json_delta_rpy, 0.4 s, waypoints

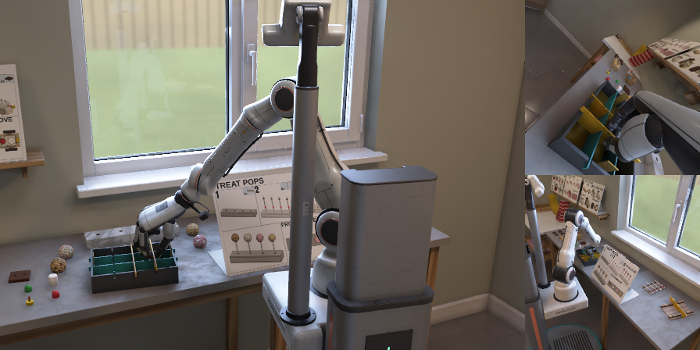R 421 472 60, 21 10 -97, -6 99 9, 0, tips 21 58 176, 33 76 178, 9 77 177, -14 61 79, -31 60 72. Base. Camera -1197 548 832, 92 -24 -30, -25 -97 2

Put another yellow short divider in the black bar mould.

{"arm": {"position": {"x": -0.9, "y": -1.7, "z": -7.6}, "rotation": {"roll": 0.0, "pitch": -0.1, "yaw": 0.0}, "thumb": {"thumb_x": 1.8, "thumb_y": 14.7, "thumb_z": -5.3}, "index": {"index_x": -1.9, "index_y": -8.5, "index_z": -3.2}, "middle": {"middle_x": -1.0, "middle_y": -7.7, "middle_z": -4.0}, "ring": {"ring_x": -0.6, "ring_y": -0.2, "ring_z": 0.3}, "little": {"little_x": 0.9, "little_y": -0.5, "little_z": 0.8}}}
